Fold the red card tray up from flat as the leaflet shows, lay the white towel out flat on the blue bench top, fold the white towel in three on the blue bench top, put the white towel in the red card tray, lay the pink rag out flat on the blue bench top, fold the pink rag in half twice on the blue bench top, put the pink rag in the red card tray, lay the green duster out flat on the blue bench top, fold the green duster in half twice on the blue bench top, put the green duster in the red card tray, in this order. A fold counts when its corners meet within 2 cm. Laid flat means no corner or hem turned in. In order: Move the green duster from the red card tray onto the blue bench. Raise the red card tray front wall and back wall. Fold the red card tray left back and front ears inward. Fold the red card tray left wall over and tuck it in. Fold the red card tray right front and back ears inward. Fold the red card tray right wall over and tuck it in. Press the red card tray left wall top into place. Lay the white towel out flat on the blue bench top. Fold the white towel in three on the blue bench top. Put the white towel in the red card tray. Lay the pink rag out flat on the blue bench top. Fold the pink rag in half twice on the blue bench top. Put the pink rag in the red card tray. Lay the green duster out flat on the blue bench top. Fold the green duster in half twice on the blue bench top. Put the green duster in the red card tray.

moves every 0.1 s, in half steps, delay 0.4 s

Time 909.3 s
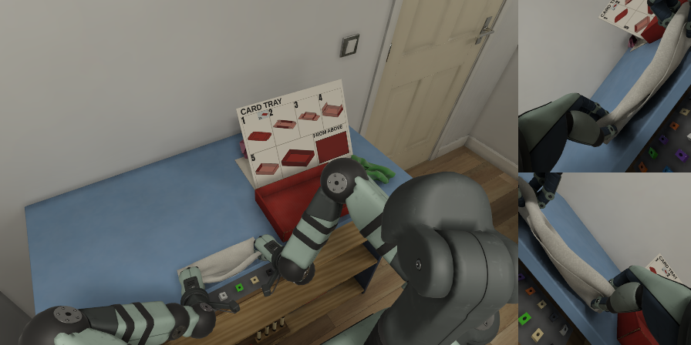C545 R501719383478593530446462576000t512531606i520542605m503546607r489539603e544625366 L459719360486593535534538414003t513468604i517453605m503453604r489456602e429634293

hold
hold
R501484504 L501486504
R499470511498500499500 L499472511498500499500
R497464511 L497466511
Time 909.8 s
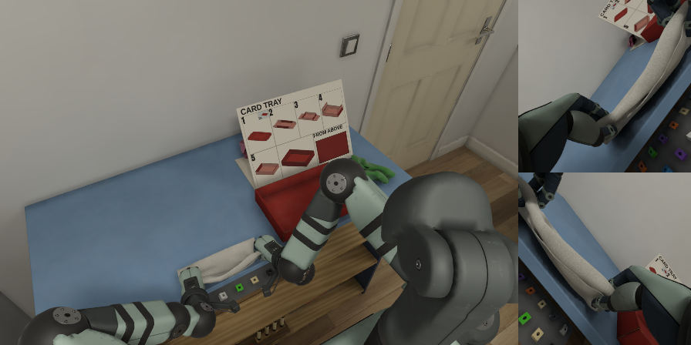C545 R501719383478593531446462576000t512532606i519542606m504546607r489539603e544625366 L459719360486593535534537414003t513468604i517453605m503453604r489456602e429634293

R497464511498500499500 L497466511496500501500
R496464509498500499500 L497464511496500499500
R494464510498500499500 L495464512
R493466512498500499500 L495464512498500500500e505480495
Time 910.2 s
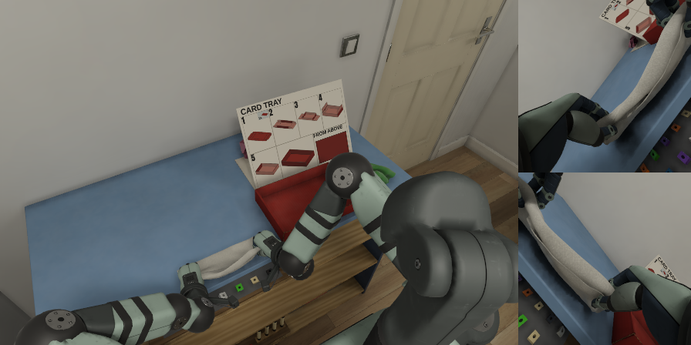C545 R500714385479593530446464576000t512532606i519542606m504546607r489539603e547619366 L458714362487593534534536413003t513468604i517453605m504453604r489456602e428632291

R491468513498500499500 L495464512498500500500
R494468516498500499500 L493466514498500499500
R494468518 L494468518498500499500
R494466518498500499500 L494466518
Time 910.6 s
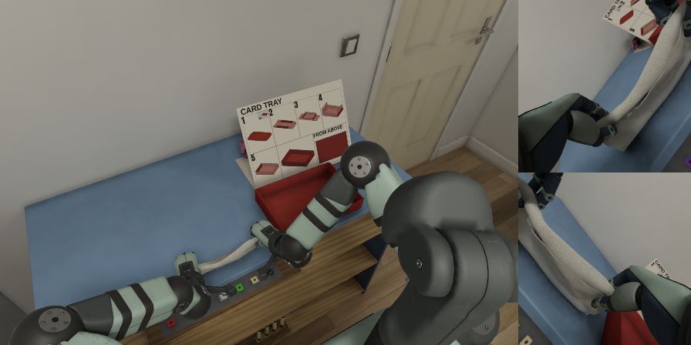C545 R498707387480594528446466577000t512532606i519542606m504546607r489539603e553612366 L457707364488594532534534412003t513468604i517453605m504453604r489456602e430627290

R492466517 L496466516498500500500
R494466516 L495464514498500500500
R498468515498500499500 L495466514498500500500
R499466513 L497466511498500499500
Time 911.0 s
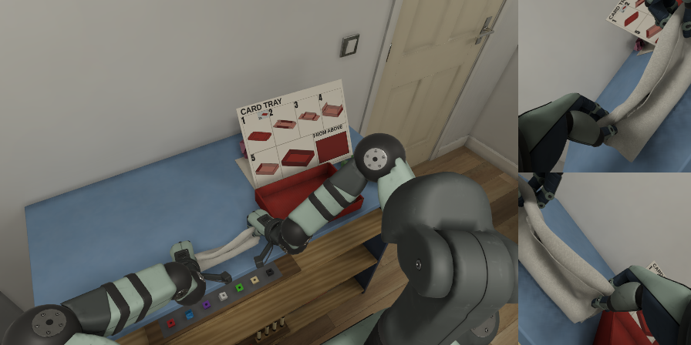C545 R496700391481595526445468577000t512532606i519542606m504546607r489539603e559608365 L455700368489595530535533412003t513468604i517453605m504453604r489456602e431622289

R499464511 L500464510498500499500
R500462508498500500500 L500462510
R502462508498500499500 L502462510498500500500
R504460507 L502462510
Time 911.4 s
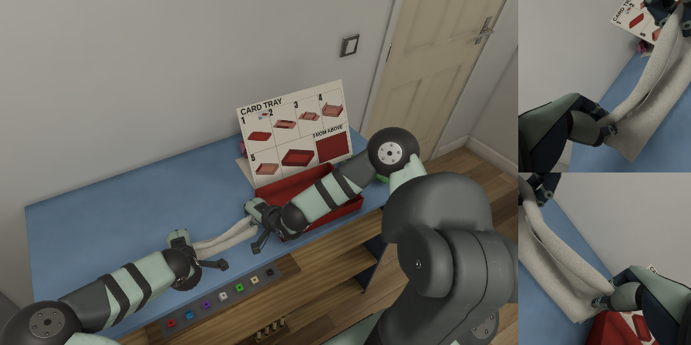C545 R495693395482595525445469578000t512532606i519542606m504546607r489539603e563604365 L453693371489595529535531411003t513468604i517453605m504453604r489456602e433618287

R504462507498500499500 L500462510498500499500
R504462507 L500462510e504490499
R502466508498500499500 L500466508498500500500
R501478504 L501480504498500500500
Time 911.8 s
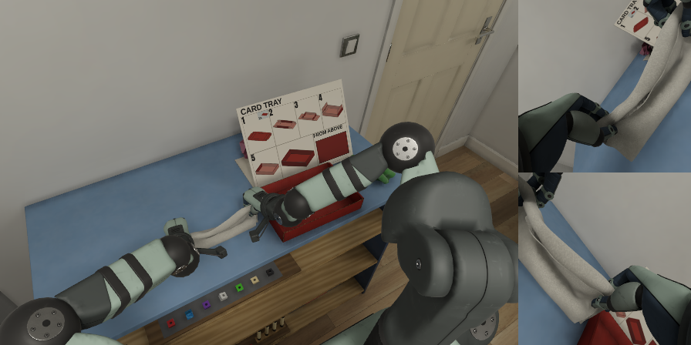C545 R495685397483596524445471578000t512532606i519542606m504546607r489539603e568600363 L453685374489596527535530411003t513468604i517453605m504453604r489456602e435613287

hold
hold
hold
hold
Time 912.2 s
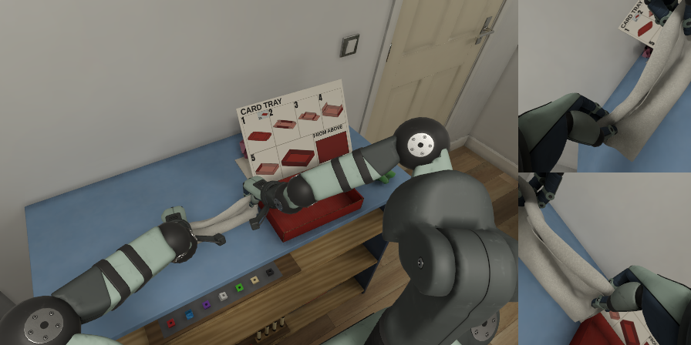C545 R495678398484596522444473579000t512532606i519542606m504546607r489539603e571597362 L453678375490596526535528410003t513468604i517453605m504453604r489456602e436610286

hold
hold
hold
hold
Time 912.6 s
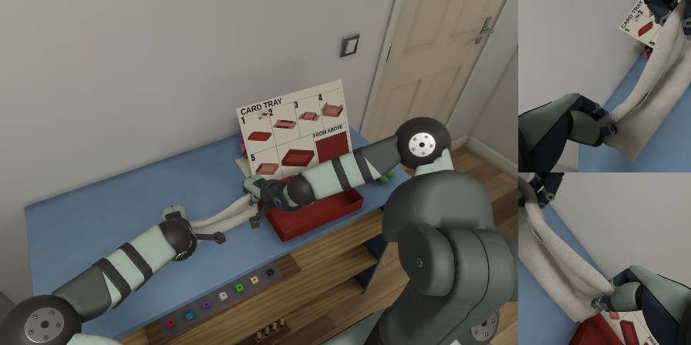C545 R495678398484596522444473579000t512532606i519542606m504546607r489539603e571597361 L453678376490596526535528410003t513468604i517453605m504453604r489456602e436610286

hold
B502496500
B506486500
B511474501
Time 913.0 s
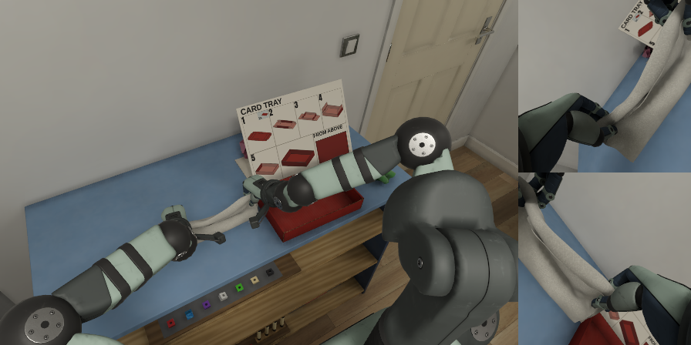C545 R495678398484596522444473579000t512532606i519542606m504546607r489539603e571597361 L453678375490596526535528410003t513468604i517453605m504453604r489456602e436610286

B516463501
B520454501
B523447502
B524444502
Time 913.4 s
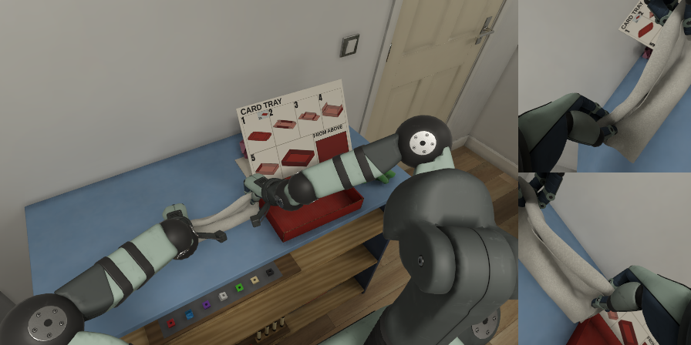C545 R497678402484596523444472578000t512532606i519542606m504546607r489539603e575597367 L455678379490596526535528411003t513468604i517453605m504453604r489456602e440610291

B524444502
B523446501
B521452501
B517460501
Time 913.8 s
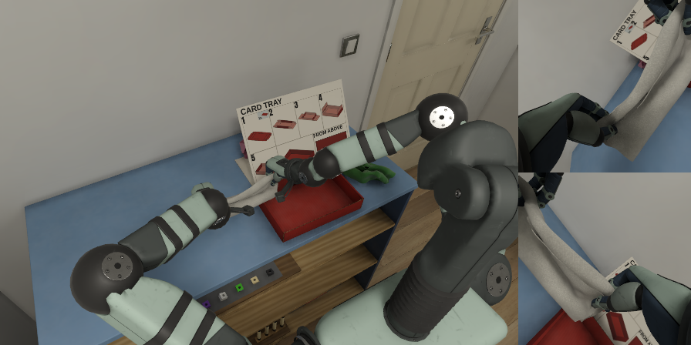C545 R513679423484596522444473578000t512532606i519542606m504546607r489539603e590597386 L472678399489596526535528411003t513468604i517453605m504453604r489456602e455610310

B513469501
B508481501
hold
hold
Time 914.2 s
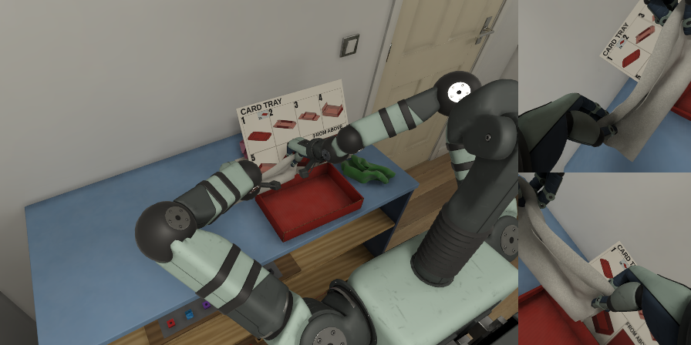C545 R528679441483596522444473578000t512532606i519542606m504546607r489539603e604597404 L486678417489596525536528411003t513468604i517453605m504453604r489456602e469610327

hold
hold
hold
hold
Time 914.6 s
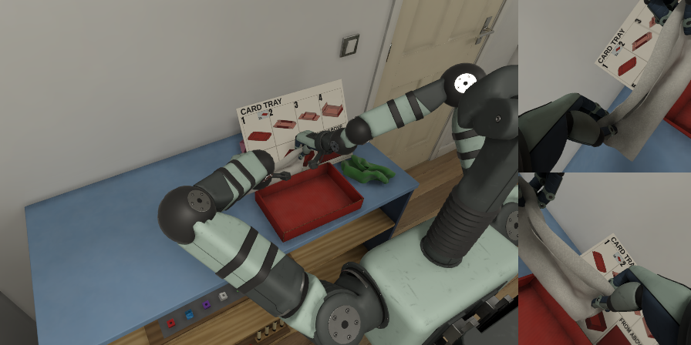C545 R530678444484596522444473578000t512532606i519542606m504546607r489539603e607597408 L489678421489596526536528411003t513468604i517453605m504453604r489456602e472610330

hold
hold
hold
hold
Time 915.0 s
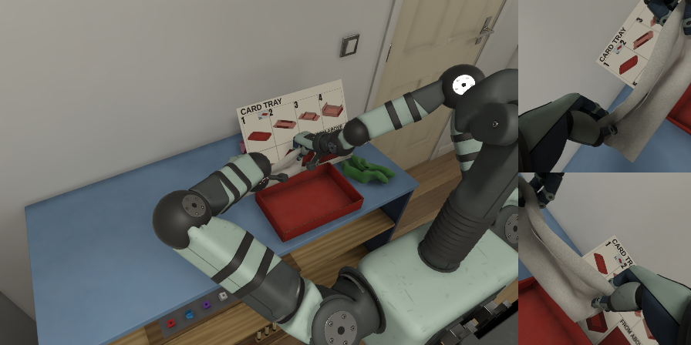C545 R530678444484596522444473578000t512532606i519542606m504546607r489539603e607597408 L488678421489596526536528411003t513468604i517453605m504453604r489456602e473610331

hold
hold
hold
R521502511 L519502512
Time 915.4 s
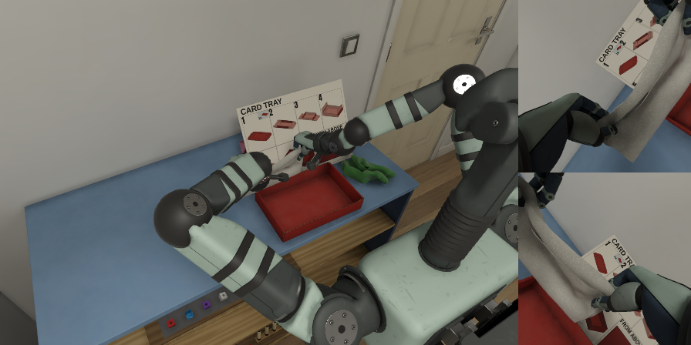C545 R530678444484596522444472578000t512532606i519542606m504546607r489539603e607597408 L488678420489596526536528411003t513468604i517453605m504453604r489456602e473610331

R539506525 L537506524
R547510530 L547508531
R547510530500502500500 L547508531500502500500
R544508528 L542506529
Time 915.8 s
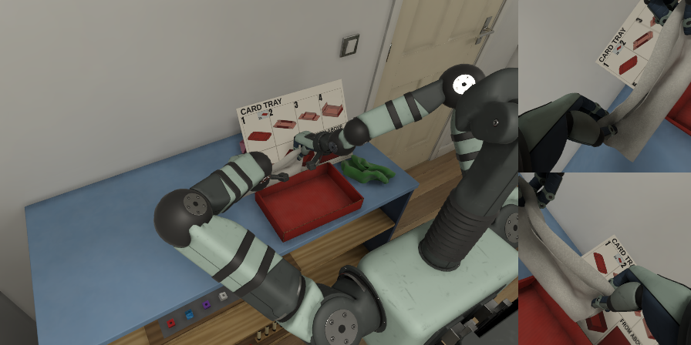C545 R531679445484596522444473578000t512532606i519542606m504546607r489539603e608597409 L489679421490596526536528411003t513468604i517453605m504453604r489456602e474610333

R541506525 L537506526
R537508526 L537512526
R535514526 L538516528
R533520527 L538520528
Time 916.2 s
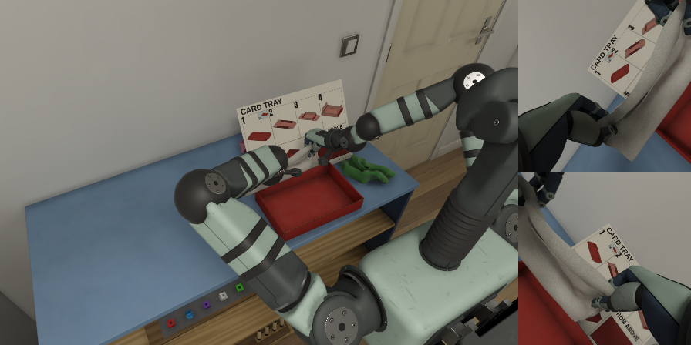C545 R541681452484596522444473578000t512532606i519542606m504546607r489539603e617598412 L499681429490596526535528411003t513468604i517453605m504453604r489456602e480609343

R533524523 L535526526
R528528522 L531530523e520526540
R526530520 L527532518
R521530519 L520532516
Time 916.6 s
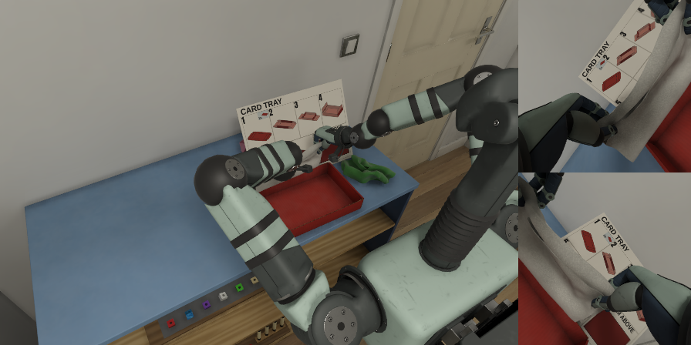C545 R549684458484596522444473578000t512532606i519542606m504546607r489539603e625601415 L507684435490596526535528411003t513468604i517453605m504453604r489456602e487610352

R518530516 L516532513
R515530509 L511530510
R509530502 L507528504
R504528499e498524515 L502528500
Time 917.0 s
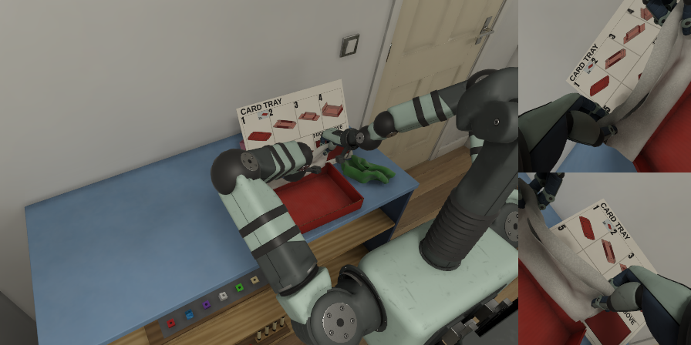C545 R554691463484596522444473578000t512532606i519542606m504546607r489539603e629606419 L513691440490596526535528411003t513468604i517453605m504453604r489456602e492615360

R501528498 L500530498
R499526496 L500526498
R501526496 L501524496
R502522493 L502520493
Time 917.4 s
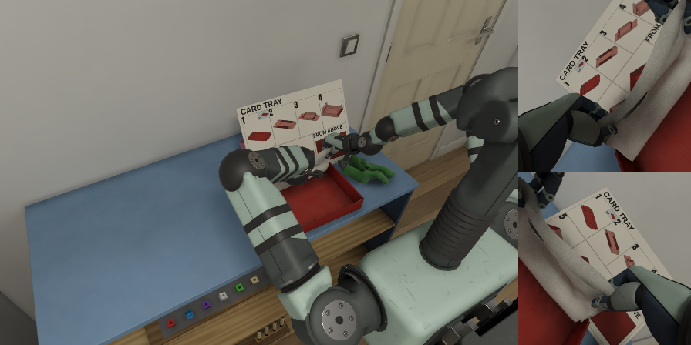C545 R557698465484596522444473578000t512532606i519542606m504546607r489539603e630611422 L515698442490596526535528411003t513468604i517453605m504453604r489456602e494619364

R502518491 L504518491
R503518489 L503518489
R505518488 L503516489
R503516489 L505516486
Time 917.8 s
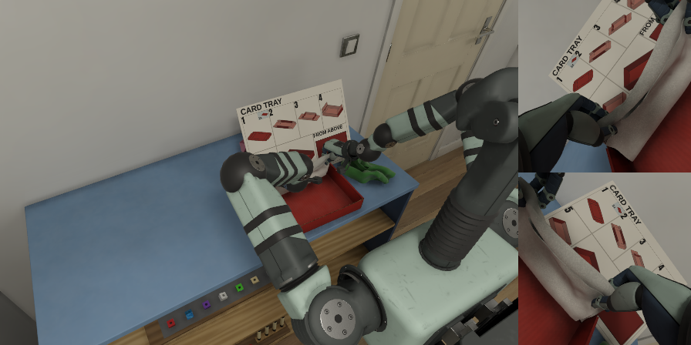C545 R557704465484596522444473578000t512532606i519542606m504546607r489539603e629614424 L515704442490596526535528411003t513468604i517453605m504453604r489456602e494622366

R503516489 L506516484
R505516486 L506516484
R506516484 L506516484
R508516483 L508516483
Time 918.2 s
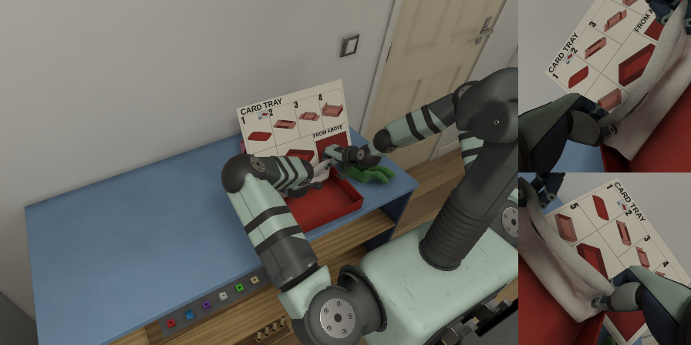C545 R558708463484596522444473578000t512532606i519542606m504546607r489539603e628617425 L516708440490596526535528411003t513468604i517453605m504453604r489456602e494624367

R510516483 L508518482
R510518481 L508516482
R510518481 L508514482e497516503
R509516479 L507514480
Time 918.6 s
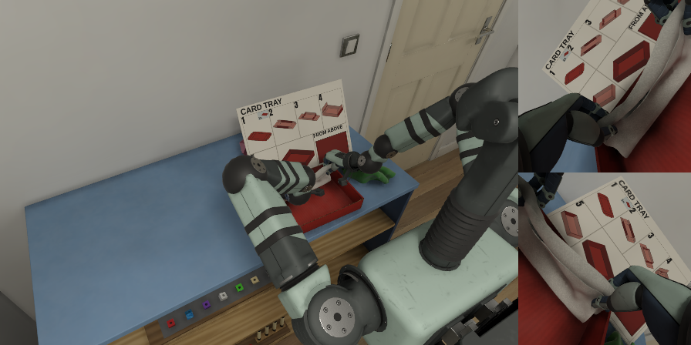C545 R559712460484596522444473578000t512532606i519542606m504546607r489539603e628619426 L517712437490596526535528411003t513468604i517453605m504453604r489456602e495626368

R509514479 L507514480
R509512479 L509514479
R510512481 L512512481
R510510483 L510510481
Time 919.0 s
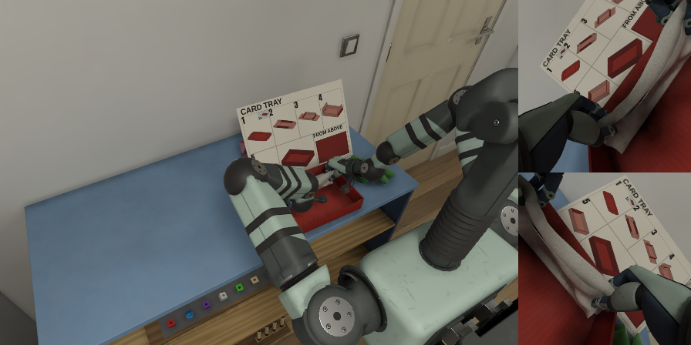C545 R561716457484596522444473578000t512532606i519542606m504546607r489539603e629621427 L519716433490596526535528411003t513468604i517453605m504453604r489456602e495629369

R510510481 L510512481
R507510480 L507514480
R507510480 L505512480
R508510482 L506510482
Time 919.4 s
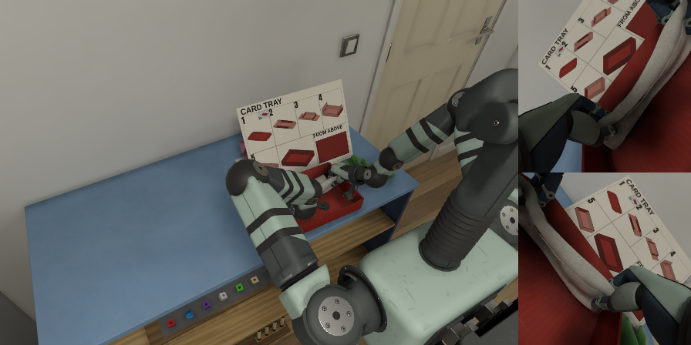C545 R564719453484596522444473578000t512532606i519542606m504546607r489539603e629623428 L521719430490596526535528411003t513468604i517453605m504453604r489456602e496631370

R508510483 L510510481
R510510483 L510508481
R510508481500502500500e507514504 L508506482
R507504488 L505504486
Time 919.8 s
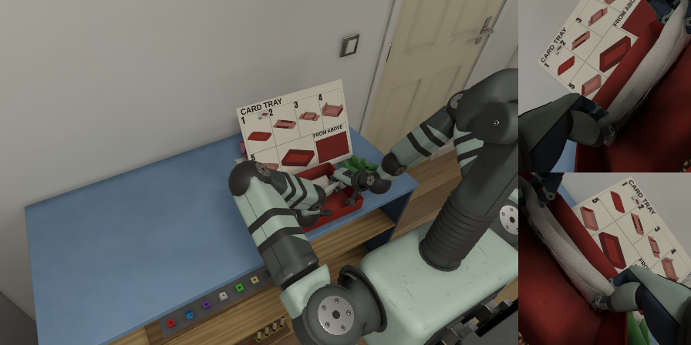C545 R565722449484596522444473578000t512532606i519542606m504546607r489539603e630624428 L523721426490596526535528411003t513468604i517453605m504453604r489456602e497633371

R503502495
hold
hold
hold
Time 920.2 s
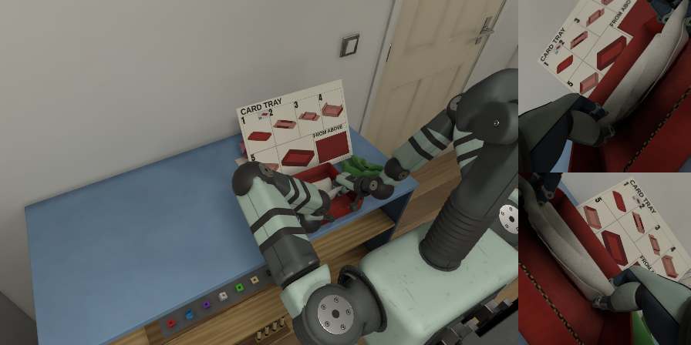C545 R567723446484596523445472579000t512531606i519542606m504546607r489539603e631627429 L525723423490596526535528411003t513468604i517453605m504453604r489456602e499634373

hold
hold
L497500497
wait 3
R499498496t503528489i497486494m500490495 L501500496498500500500t502481492i500512495
R499498494t502519493i498491496m500493496r500501500 L501502496t501490497i500506498m500502500r500498500
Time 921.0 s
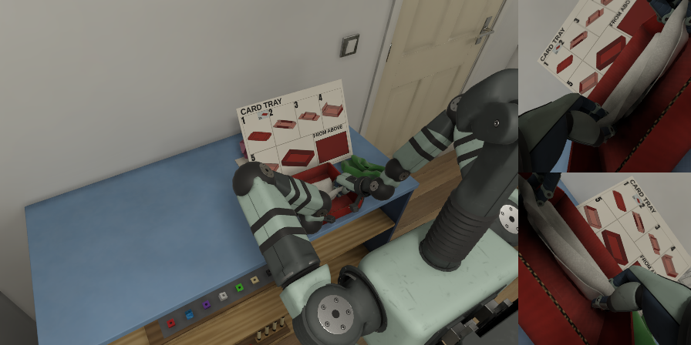C545 R567723446484596522445472579000t512531606i519542606m504546607r489539603e631627429 L524723423490596526535528411003t513468604i517453605m504453604r489456602e498634373

R499500494t501506497i499501499m500499498r500506500 L500500494t500500499i500499500m500498501r500494500
R499500494498498499500t501505498i499500500m501496498r500504499 L502500493500500498500t499502501i500497500m500497501
R500500494t501503498i499505500m501500499r500507500 L503500495t499506501i500493500m500494500r501492499
R502498493t501506498i499503500m501498499r500502500 L503500495498500499500t500503501i500497500m500497500r500497500
R504500491500500498500t501503498i499507499m500502499r500504500 L504500493t500505500i500495500m500496500r500495500
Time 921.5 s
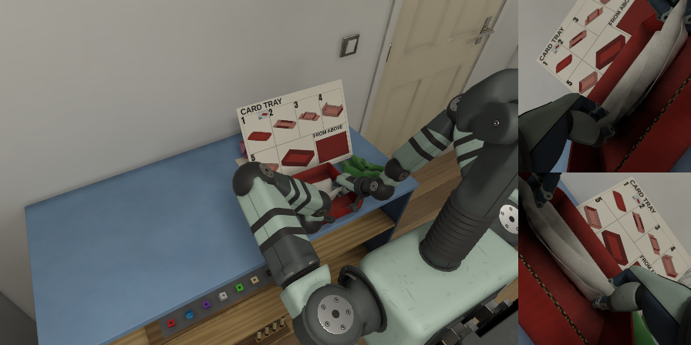C545 R567723446484596522445472579000t512531606i519542605m503546607r489539603e631627429 L524724423490596525535527410004t513469604i518453605m503452605r489455603e499634373

R503500489498500499500t501506498i500505498m500499499r500501500 L504498491t500501500i500499500m500499500r500499500
R501498489t501502497i500512498m500503499r500504500 L506500490498500499500t500504500i500497500m500496500r500496500
R504496491498500499500t501502498i500509498m500501499r500502500 L506500490t500501500i500499500m500499500r500499500
R504498491t501497498i500508499m500505499r500505500 L504498491t500504500i500496500m500496500r500496500
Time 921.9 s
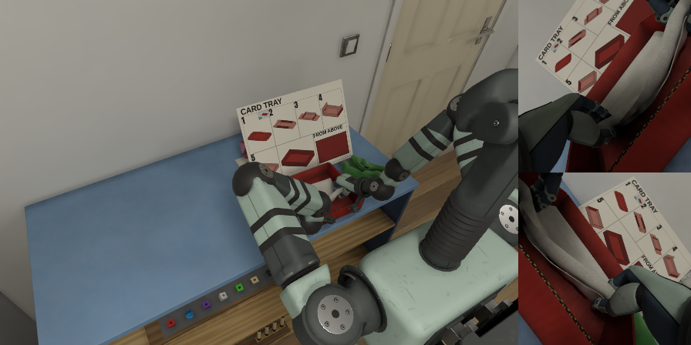C545 R567724445485597521444474579002t512530605i517543606m504546606r489545602e631626429 L525724422491597524535526410013t512473605i518448605m503448605r489448602e499634373

R504498491500500498500t500494500i500501501m500506500r500505500 L503498489498500500500t500501500i500499500m500499500r500499500
R504500491t500490501i500501502m500509501r500508500 L503500489498500499500t500504500i500496500m500496500r500496500
R502500491498500499500t499489502i500504502m500509501r500509500 L504500491t500506500i500494500m500494500r500494500
Rt499488502i500507501m500510501r500510500 Lt500509500i500491500m500491500r500491500
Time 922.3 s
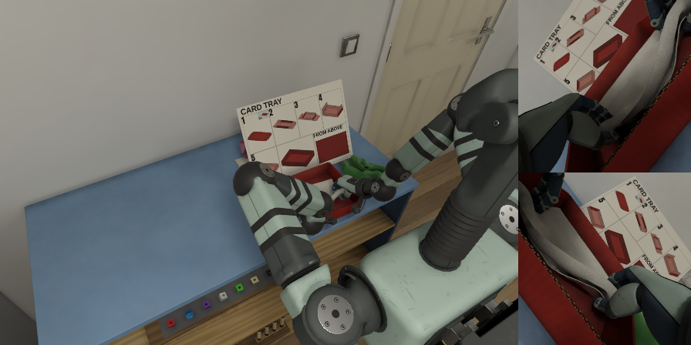C545 R568724443486597519444476579006t513533603i517554604m504548604r489548602e631625429 L526724420491597522535524410019t512476605i518445605m503445605r489445602e499634373

Rt500489501i500509500m500509500r500510500
hold
Rt500496500 Lm500499500
Lt501503500
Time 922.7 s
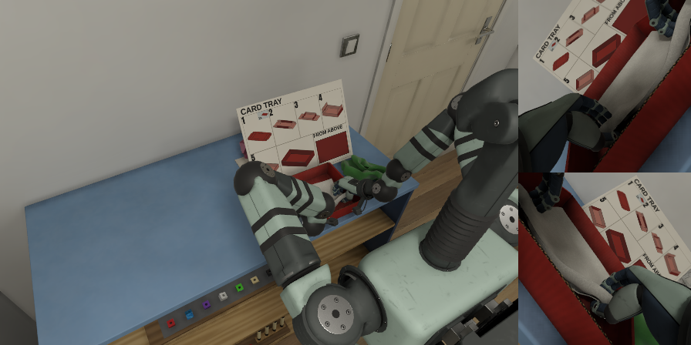C545 R569724442487597518444478579023t513523604i517558605m503558605r489557602e631625429 L527724419492597521536523409028t512481605i518440605m503440605r489440602e499634373

hold
hold
Lt500503500
hold
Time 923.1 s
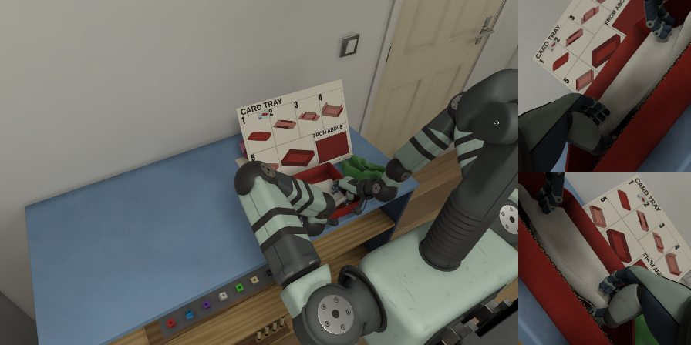C545 R569724442487597518444478579039t513513605i517566605m503566605r489566602e631625429 L527724419492597521536523409039t513486604i518434605m503434605r489434602e499634373

hold
R500498492497500497500 L502500493493500498500t500503500
R501498489492500494500t500499500r500501500 L506500490489500497500r500499500
R501496487490500494500 L505498488491500496500
R503496489490500492500i500501500m500501500 L505496488491500496500t500501500i500499500m500499500
R503498489490500492500 L505496488488500495500t500499500
R504496491492502494500 L503496489488500495500
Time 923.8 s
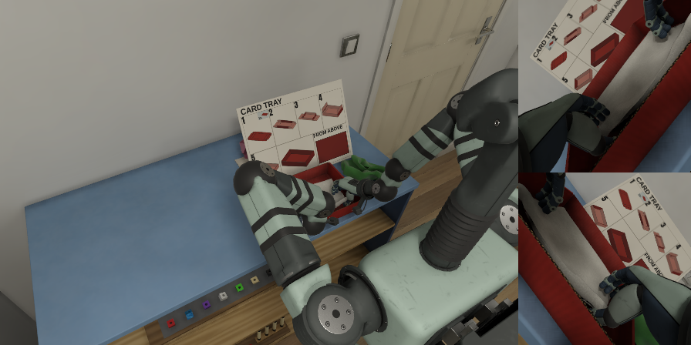C545 R569724441489598515443481580039t513513605i517566605m503566605r489566602e629624428 L528725418493598517536518408041t513488604i518434605m503434605r489434602e499633372

R502484493495500495500 L502484491
R501470496497500497500 L501472496498500499500
R499464496498500499500 L501466498498500499500e489482488
R499466496498500499500t500498500i500501500m500501500r500502500 L501462496t500501500i500499500m500499500r500498500
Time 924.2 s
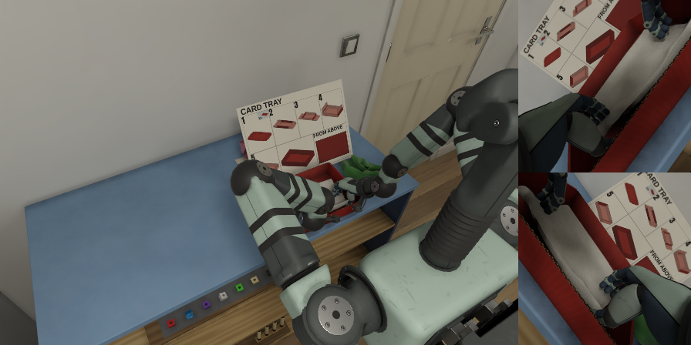C545 R570724439494599508443490581041t513513605i517566605m503566605r489567602e627620427 L529724416496600509536509407042t513489604i518434605m503434605r489433602e497632371

R499462502 L498458499498500500500
R498458509e517476485 L493456504i500498500m500498500
R498456509t500498500i500502500m500502500r500502500 L491454504t500502500i500498500m500498500r500498500
R496454509r500501500 L491454504r500499500
